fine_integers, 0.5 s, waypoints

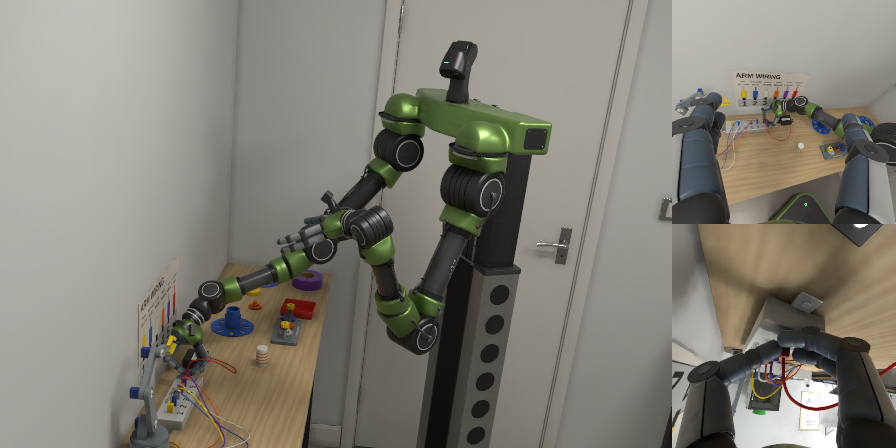R 730 -25 37, 9 62 -78, -98 -10 -20, 2, tips 0 -11 129, 12 3 127, -12 15 131. L 500 139 495, 67 -63 -39, -63 -76 14, 126, tips 0 75 145, 12 -74 147, -12 -74 147. Base. Camera 1010 1703 1046, -35 -89 -30, -94 33 9
72951,-2456,3692,-19314,16265,4665,246,0,-1078,12864,1152,260,12747,-1151,1496,13091,49976,13939,49534,21778,-6696,13547,12610,0,7515,14544,1151,-7407,14654,-1152,-7407,14654,0,0,0

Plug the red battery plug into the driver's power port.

72924,-2449,3817,-19322,16274,4657,2131,0,-1930,12895,1152,2030,13080,-1152,1843,13094,49993,13951,49511,21778,-6698,13545,12610,0,7520,14542,1152,-7410,14652,-1151,-7410,14652,-7,11,2
